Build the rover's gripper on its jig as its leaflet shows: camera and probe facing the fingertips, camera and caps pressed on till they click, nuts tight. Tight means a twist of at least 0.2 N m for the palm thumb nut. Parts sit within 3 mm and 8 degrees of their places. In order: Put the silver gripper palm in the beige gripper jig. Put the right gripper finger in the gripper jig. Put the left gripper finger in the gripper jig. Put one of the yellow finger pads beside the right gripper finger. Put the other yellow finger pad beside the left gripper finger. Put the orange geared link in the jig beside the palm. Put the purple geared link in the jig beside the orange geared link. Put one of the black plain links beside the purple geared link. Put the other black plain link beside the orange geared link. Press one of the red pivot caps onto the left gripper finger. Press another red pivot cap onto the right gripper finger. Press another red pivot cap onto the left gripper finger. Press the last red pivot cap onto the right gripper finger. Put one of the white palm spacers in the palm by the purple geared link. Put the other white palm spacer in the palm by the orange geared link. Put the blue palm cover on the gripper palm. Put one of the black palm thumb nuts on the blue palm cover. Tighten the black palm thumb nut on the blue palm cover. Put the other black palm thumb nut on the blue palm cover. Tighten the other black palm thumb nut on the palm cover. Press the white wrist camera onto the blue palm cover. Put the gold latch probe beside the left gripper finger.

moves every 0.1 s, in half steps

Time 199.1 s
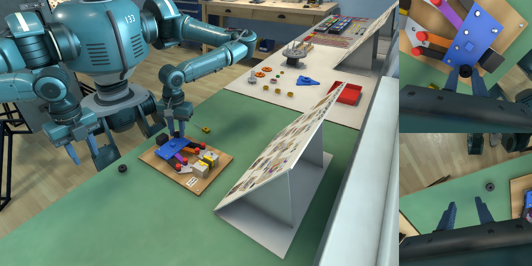C538 R419608361500600500568500574041e347547341 L477624405500600499409500542026e536560451

L498500498500614500500
L498500498500612500500
L498500500500612500500e499482494
L498500500500614502500
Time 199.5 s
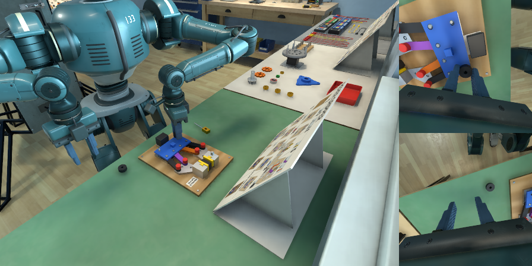C538 R419608361500600500568500574041e347547341 L477624405500600499470501595026e536557450

L498500500500614502500
L500500500500612500500
L500500500500612500500e501480496
L500500500500612502500
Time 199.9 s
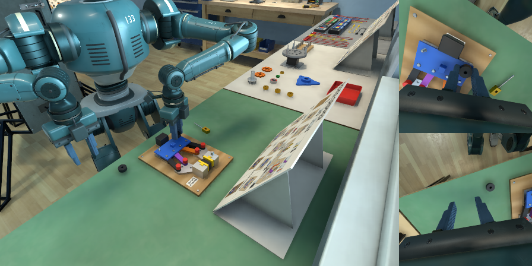C538 R419608361500600500568500574041e347547341 L476624404500600499551500586026e536554449

L500500500500612502500
L500500500500614500500
L500500500498614500500
L500500500498612502500e498484498
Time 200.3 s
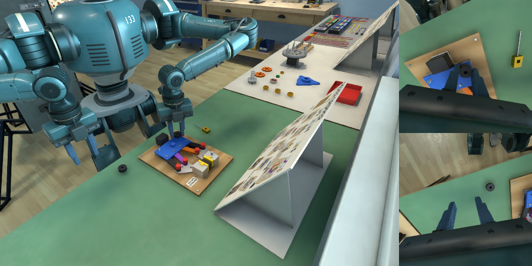C538 R419608361500600500568500574041e347548341 L476624404500600499598500520026e536551448

L500500500500612500500
L500500500500614500500
L500500500500606502515
L500500500500566502507
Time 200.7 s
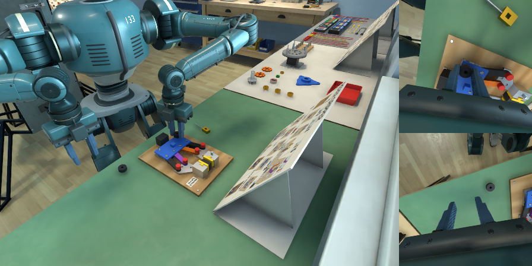C538 R419608361500600500568500574041e347548341 L476624404500600499582500443026e535548447

hold
L500500500500504500500
L500500500500492500500
L500500500500454500500
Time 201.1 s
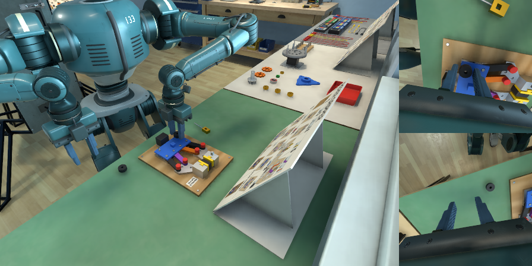C538 R419608361500600500568500574041e347548341 L476624404500600499577500436033e535548448

L500500500500412500500
L500500500500392500500e502506502
L500500500500388500500
L500500500500386500500
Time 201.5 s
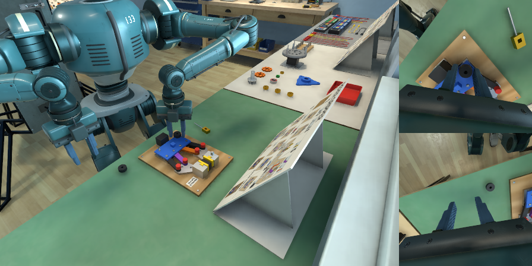C538 R419608361500600500568500574041e347548341 L476624404500600499600500502033e536550448

L500502500500386500500
L500502500500388500500
L500500500500388500500
L500500500502386500500e503510505
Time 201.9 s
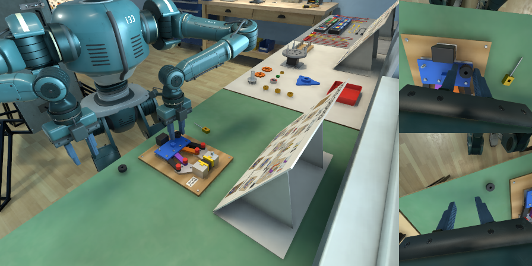C538 R419608361500600500568500574041e347548341 L476624404500600499565501576033e536554449

L500500500502388500500
L500500500500388500500
L500500500500388500500
L500500500500386500500
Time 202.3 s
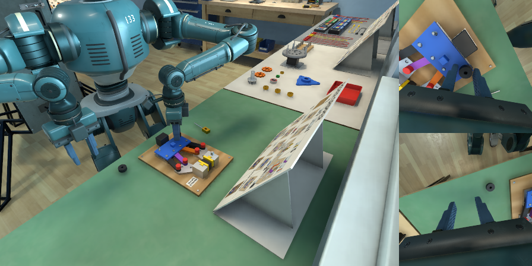C538 R419608361500600500568500574041e347547341 L476624404500600499488501599033e536556450

L500500500500386500500
L500500500500388500500e500508502
L500500500500388500500
L500500500500388498500
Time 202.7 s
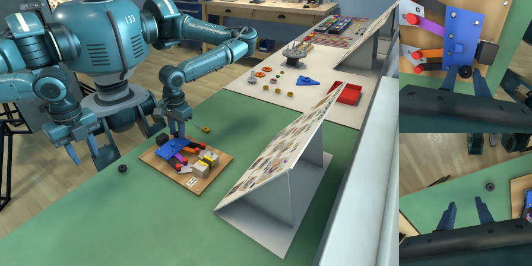C538 R419608361500600500568500574041e347548341 L476624404499600499418500557033e536559451

L500500502500388500500
L498500500500388500500
L500500500502388500500
L500500498500386500500
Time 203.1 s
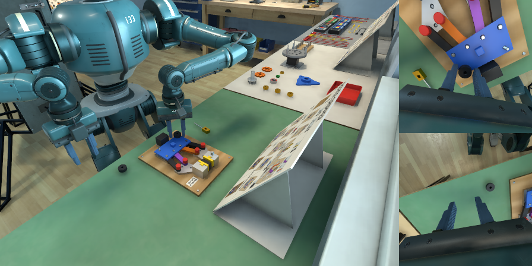C538 R419608361500600500568500574041e347547341 L476624404499600499402499478033e536564452

L500500500500386500500e499512504
L500500502500388500500
L500500500500388500500
L500502500502388500500
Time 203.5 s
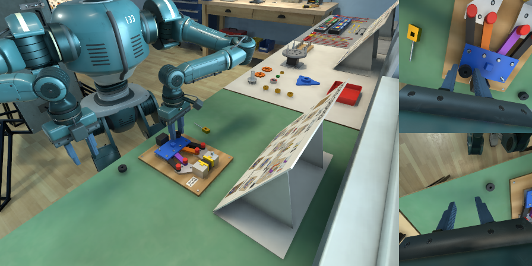C538 R419608361500600500568500574041e347547341 L476624404500600499451499413033e535567453

L500502500502388500500
L500500500500388498500
L500500500500394498480
L500500500500432500500
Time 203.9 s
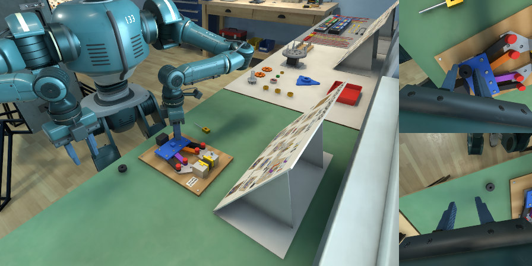C538 R419608361500600500568500574041e347547341 L476624405500600499530499404028e534572453

hold
hold
hold
hold
L500500500500546500500e501484494
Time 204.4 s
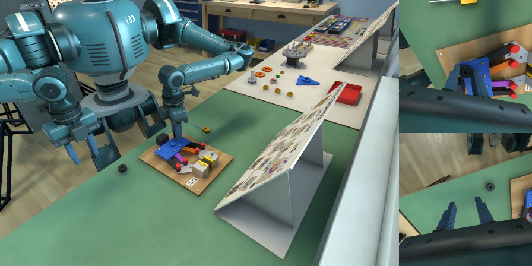C538 R419608361500600500568500574041e347547341 L476624404500600499540499408025e534573454

L498498500500592500500
L498498500500612500500
L500498500500612500500
L500500500500612500500
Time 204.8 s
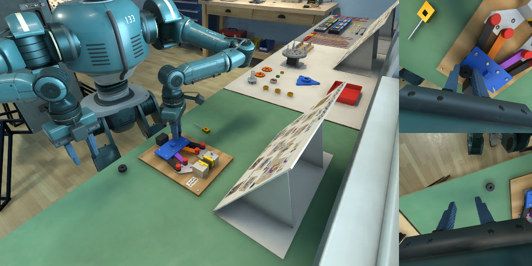C538 R419608361500600500568500574041e347547341 L476624404500600499467499406025e535568452

L500500500500612500500e503478495
L500500500500614500500
L500498500500614500500
L500498500500612500500
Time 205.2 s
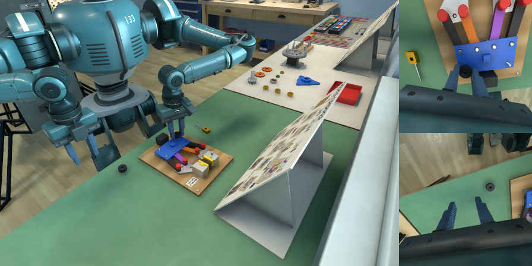C538 R419608361500600500568500574041e347547341 L476624404500600499408500461025e536564452

L498500500500612500500e503478495
L498500500500614502500
L498500500500614500500
L500500500500612500500
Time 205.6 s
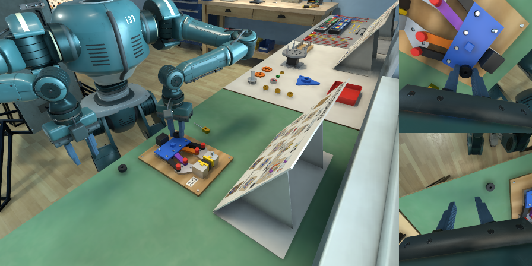C538 R419608361500600500568500574041e347548341 L476624405500600499409501542025e536560450

L500500498500612502500
L500500498500612500500e501482496
L500500498500612500500
L500500500500612500500
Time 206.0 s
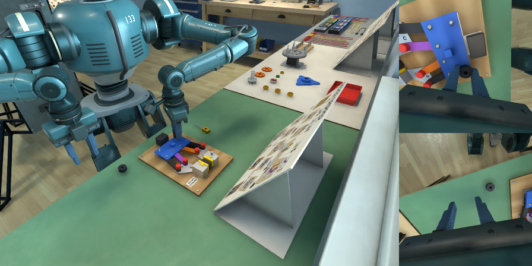C538 R419608361500600500568500574041e347547341 L476624404500600499470501595025e536557450

L500500500500614500500
L500500500500614500500e501478496
L500500500500612500500
L500500500500612500500
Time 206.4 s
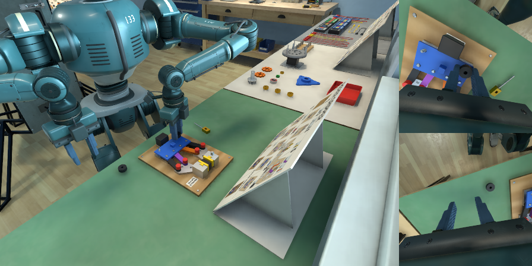C538 R419608361500600500568500574041e347547341 L476624404500600499550501586025e536553449

L500500500500612500500
L500500500500614500500
L500500500500614500500
L500500500500612500500
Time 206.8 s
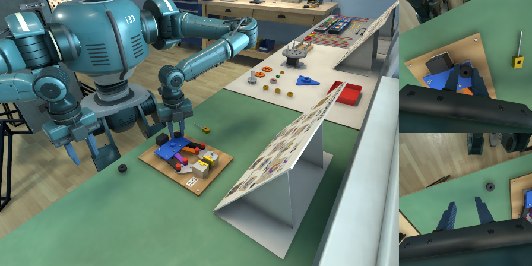C538 R419608361500600500568500574041e347547341 L476624404500600499598500521025e536551448

L500500500500612500500e497484493
L500500500500614500500
L500500500500606500514
L500500500500566500508
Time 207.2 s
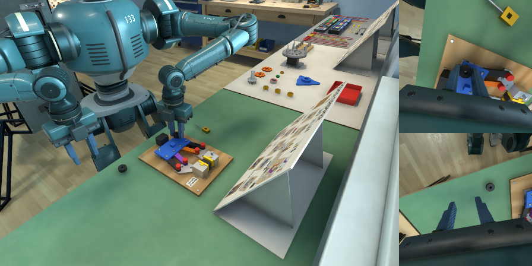C538 R419608361500600500568500574041e347547341 L476624404500600499582500443028e535548447

L500500500500524500500
hold
L500500500500492500500
L500500500500454500500
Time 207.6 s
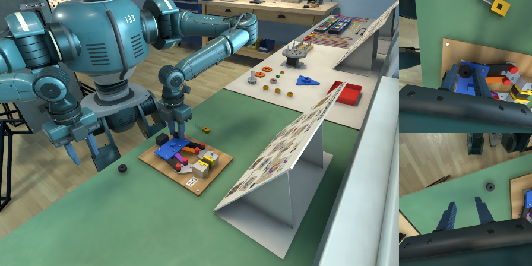C538 R419608361500600500568500574041e347547341 L476624404500600499577499436033e535548447

L500500500500412500500
L500500500500392500500e502508502
L500500500500388500500
L500500500500388500500
